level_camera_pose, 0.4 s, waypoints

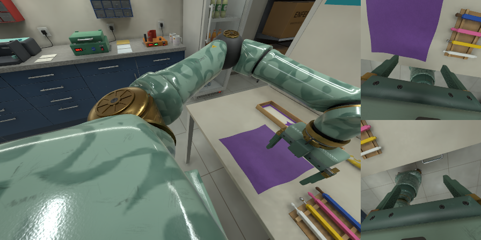R 363 261 -274, 0 100 0, 32 0 -95, 110. L 329 361 171, 0 100 0, 32 0 -95, 110. Base. Head 72 46. Camera 1312, 0 72 70, 100 0 0
R591565182500600500532500405110 L582590293500600500532500405110 B500500500 E500500

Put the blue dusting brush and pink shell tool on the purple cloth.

R591565181 B530604514
